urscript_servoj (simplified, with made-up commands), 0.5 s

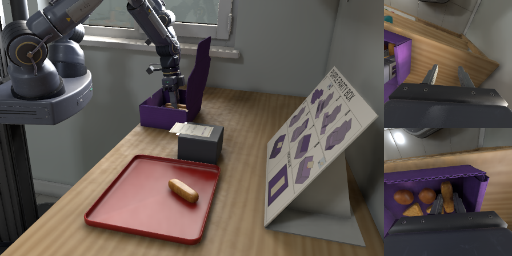R joints -30 62 -4 86 -34 39 70, 513 25 23, 16 -5 -99, 28 96 0, 26. L joints -7 33 -9 104 -25 36 17, 498 220 109, 17 -1 -99, 1 100 -1, 50. Torso joints 562. Base. Camera 509 -1215 437, 5 92 -38, 100 -4 5
right: servoj([-0.5236, 1.0897, -0.0752, 1.4953, -0.5932, 0.6815, 1.2287])
right: rq_move(195)
left: servoj([-0.1260, 0.5702, -0.1590, 1.8103, -0.4385, 0.6294, 0.2974])
left: rq_move(139)
set_torso([0.562])
set_base([0.000, 0.000, 0.0000])

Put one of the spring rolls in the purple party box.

right: servoj([-0.5244, 1.0906, -0.0745, 1.4928, -0.5922, 0.6846, 1.2285])
right: rq_move(170)
